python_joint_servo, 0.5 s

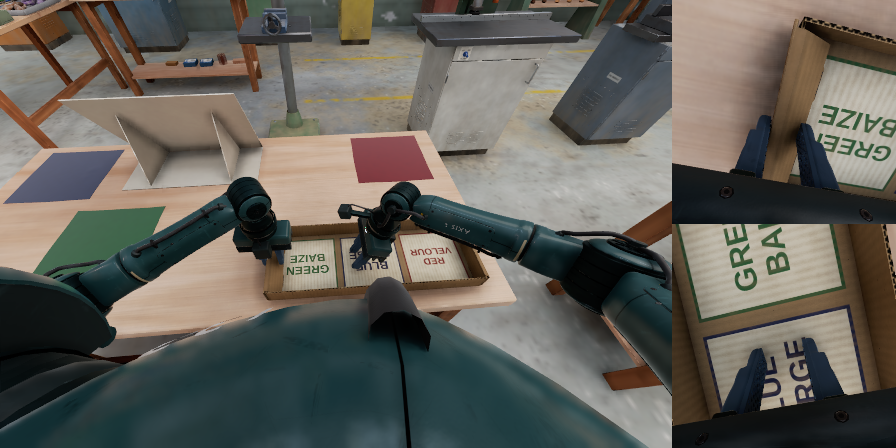R joints 59 19 -85 83 -104 66 -43, 431 20 17, -8 34 -94, 97 24 0, 36. L joints 24 40 -41 112 46 -100 -120, 379 214 34, 1 0 -100, 24 -97 0, 26. Torso joints 483. Base. Head 10 52. Camera 102 12 564, 61 11 -79, 17 -98 0
right.servo_j([1.032, 0.328, -1.482, 1.445, -1.823, 1.149, -0.754])
right.gripper.move(0.036)
left.servo_j([0.416, 0.706, -0.721, 1.959, 0.808, -1.748, -2.092])
left.gripper.move(0.026)
torso.move(0.483)
base.move(0.000, 0.000, 0.000)
head.move(0.175, 0.907)

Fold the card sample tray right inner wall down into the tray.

right.servo_j([1.021, 0.322, -1.489, 1.428, -1.829, 1.140, -0.761])
left.servo_j([0.407, 0.713, -0.724, 1.946, 0.804, -1.737, -2.102])
left.gripper.move(0.021)
head.move(0.173, 0.907)
